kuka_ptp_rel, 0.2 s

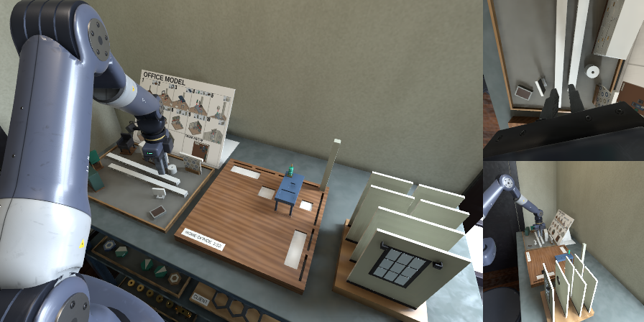R joints -23 58 72 0 51 -85, 550 207 92, 0 0 -100, 95 31 0, 22. Torso joints 537. Base. Camera 61 -262 660, 71 28 -65, 37 -93 1

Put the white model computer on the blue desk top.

PTP_REL {A1 -0.08, A2 -0.77, A3 2.42, A4 0.00, A5 -1.65, A6 0.08}
